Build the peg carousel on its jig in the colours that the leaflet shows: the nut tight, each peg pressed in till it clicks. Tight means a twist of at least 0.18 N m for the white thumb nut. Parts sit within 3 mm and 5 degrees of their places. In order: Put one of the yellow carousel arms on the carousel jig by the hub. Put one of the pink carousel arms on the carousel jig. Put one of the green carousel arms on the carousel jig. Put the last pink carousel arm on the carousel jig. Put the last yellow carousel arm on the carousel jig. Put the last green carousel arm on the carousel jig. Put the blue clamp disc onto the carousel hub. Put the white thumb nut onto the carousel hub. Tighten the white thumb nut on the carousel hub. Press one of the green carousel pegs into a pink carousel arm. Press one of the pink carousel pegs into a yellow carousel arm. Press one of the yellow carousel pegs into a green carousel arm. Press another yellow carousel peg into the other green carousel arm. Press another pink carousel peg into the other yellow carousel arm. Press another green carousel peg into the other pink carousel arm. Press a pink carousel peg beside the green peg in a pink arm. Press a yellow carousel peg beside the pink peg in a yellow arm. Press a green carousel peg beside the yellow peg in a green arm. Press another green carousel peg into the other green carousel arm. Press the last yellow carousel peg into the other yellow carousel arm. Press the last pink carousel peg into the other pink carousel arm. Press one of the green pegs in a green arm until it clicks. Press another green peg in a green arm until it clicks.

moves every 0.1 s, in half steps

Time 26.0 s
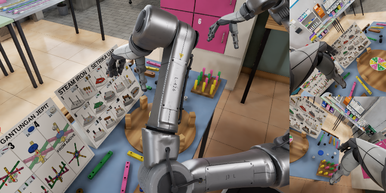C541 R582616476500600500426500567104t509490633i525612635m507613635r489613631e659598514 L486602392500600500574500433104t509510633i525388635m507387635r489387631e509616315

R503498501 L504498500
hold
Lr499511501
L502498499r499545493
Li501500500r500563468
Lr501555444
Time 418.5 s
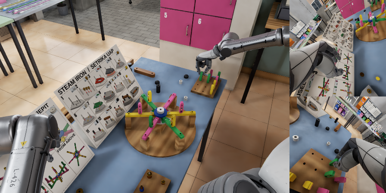C541 R575681511500600500412500548000t517538634i517560635m507547574r489543566e657595446 L428638351500600500507500400032t515473634i525425635m507425635r489456571e464590245

R503486500t503527489m500500497r500501497
R501482498t503527489m500500497r500501497
R501478498t503527489m500500497r500501497
R503468497t503527489m500500497
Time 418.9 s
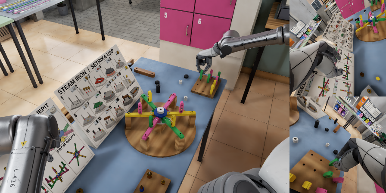C541 R575677512501600500412500548000t517538634i517560635m507548571r489545562e658594446 L428638351500600500507500400032t515473634i525425635m507425635r489456571e464590245

R503454497t503527489m500501497r500501499e502480494
R503440497t503527489r500502499e501474493
R501428498t503527489e502472491
R493422489t503527489e500468490
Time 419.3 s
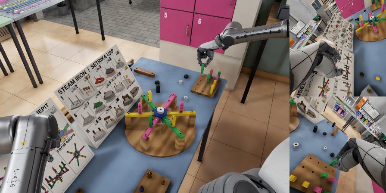C541 R574665511500600500412500548000t517538634i517560635m507549568r489547560e659588444 L428638351500600500507500400032t515473634i525425635m507425635r489456571e464591245

R482422475t503527489e497460487
R468438454500502500500t503527489
R455464435t503527489
R447484429500502500500t503527489
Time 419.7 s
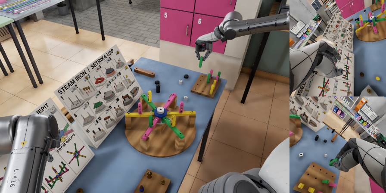C541 R567652502500600501413500549000t517538634i517560635m507549568r489547560e659578441 L428638351500600500507500400032t515473634i525425635m507425635r489456571e464590245

R444494429500504500500t503527489e469466490
R444496426499504502500t503527489e466468491
R446498423500504503500t503527489e468474492
R448500424t503527489
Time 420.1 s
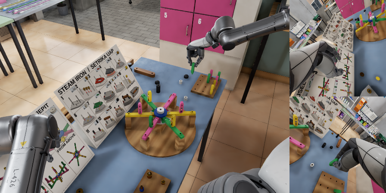C541 R554651486500600501414499551000t517538634i517560635m507549568r489547560e653571439 L427638351500600500507500400032t515473634i525425635m507425635r489456571e463591245

R449500426499502502500t503527489
R448500424499504502500t503527489
R448498424t503527489
R447498426499502502500t503527489e456496500
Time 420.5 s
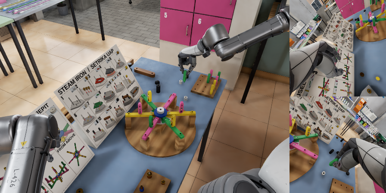C541 R542651470499600501415499553000t517538634i517560635m507549568r489547560e646569438 L428638351500600500507500400032t515473634i525425635m507425635r489456571e463591245

R447498426499502502500t503527489e450494498
R447498429502502501500t503527489e450498498
R452500435t503527489e450502498
R458506443t503527489e454506499
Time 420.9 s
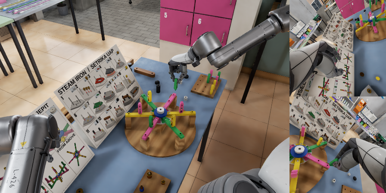C541 R530651454499600502416498555000t517538634i517560635m507549568r489547560e636568438 L427638351500600500507500400032t515473634i525425635m507425635r489456571e463590245

R466512452499500502500t503527489e459510500
R479516465t503527489
R489520478t503527489
R496522489t503527488
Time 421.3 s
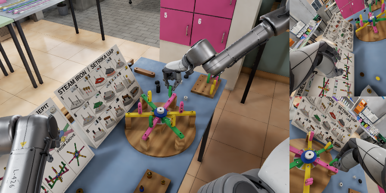C541 R524655447499600501416498555000t517538634i517560635m507549568r489547560e629571438 L427638351500600500507500400032t515473634i525425635m507425635r489456571e463591245

R501516496t503527488
R501508498t503527489
Rt503527489
Rt503527489
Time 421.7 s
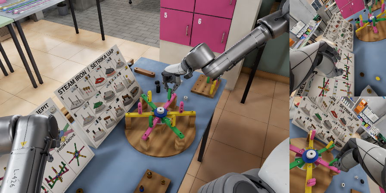C541 R524658446499600501416498555000t517538634i517560635m507549568r489547560e629573439 L428638351500600500507500400032t515473634i525425635m507425635r489456571e463591245

Rt503527489
Rt503527489
R503498500500496500500t503527489
R503500500500490500500t503527489
R502500501500490500500t503527488
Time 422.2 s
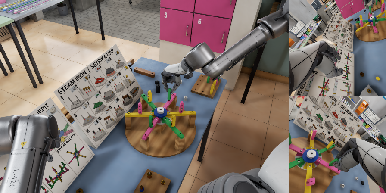C541 R524658446499600501414498552000t517538634i517560635m507549568r489547560e629573439 L427638351500600500507500400032t515473634i525425635m507425635r489456571e463591245

Rt503527488
R503500500t503527489
Rt503527489
R503500500t503527489
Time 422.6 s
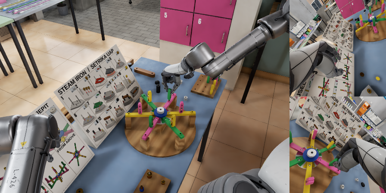C541 R524658446499600501413499550000t517538634i517560635m507549568r489547560e629573439 L428638351500600500507500400032t515473634i525425635m507425635r489456571e463591245

R503502500t503527489
R504504498t503527489
R504504498t503527489
Rt503527489
